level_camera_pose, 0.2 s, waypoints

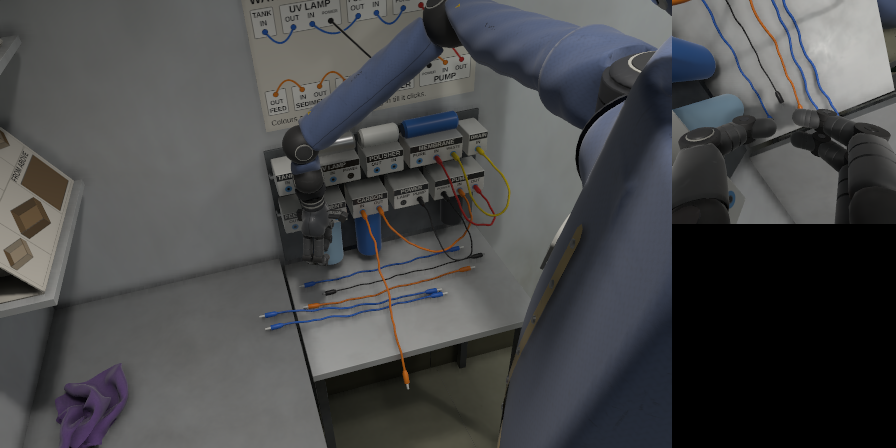R -127 981 1152, 3 100 7, -28 8 -96, 17, tips 0 -20 159, 15 19 160, -15 19 160. Base. Camera 1883, -6 61 79, 100 9 0
R468745538503600507472508404017t500500500i500500500m500500500 B500500500

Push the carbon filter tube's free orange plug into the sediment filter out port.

R460757534501600507497507400017i500501500
